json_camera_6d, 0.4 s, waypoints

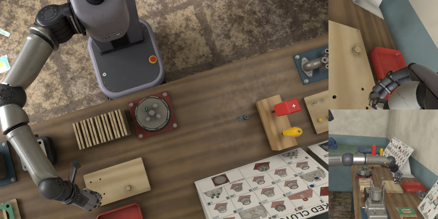R -243 297 1022, 0 11 99, 77 63 -7, 6, tips 13 30 104, 21 49 105, 6 49 105, -8 35 50. Base. Camera 1122, 0 -11 -99
{"arm": {"position": [-0.243, 0.297, 1.022], "rotation": [0.633, -0.769, 0.087, 0.774, 0.629, -0.072], "gripper": 0.006, "thumb": [0.013, 0.030, 0.104], "index": [0.021, 0.049, 0.105], "middle": [0.006, 0.049, 0.105], "ring": [-0.008, 0.035, 0.050]}, "base": [0.000, 0.000, 0.000]}

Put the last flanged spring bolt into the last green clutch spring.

{"arm": {"position": [-0.183, 0.192, 0.984], "rotation": [0.317, -0.943, 0.102, 0.948, 0.315, -0.036], "gripper": 0.000, "thumb": [0.013, 0.036, 0.103], "index": [0.020, 0.046, 0.104], "middle": [0.006, 0.046, 0.104], "ring": [-0.008, 0.035, 0.050]}, "base": [0.000, 0.000, 0.000]}
